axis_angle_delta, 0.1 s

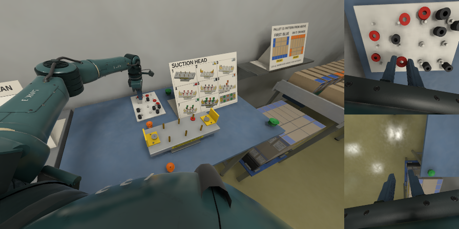R 391 -401 1162, 0 0 -100, 64 77 0, 29. L 605 353 912, 0 0 -100, -92 -39 0, 23. Base. Head 15 46. Camera 107 21 1340, 67 18 -72, 26 -97 0

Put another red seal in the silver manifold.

right position: 0.0 0.0 0.0
left position: -0.4 -0.9 4.9; rotation: -0.20 0.95 -0.24 0.2; gripper: 0.0
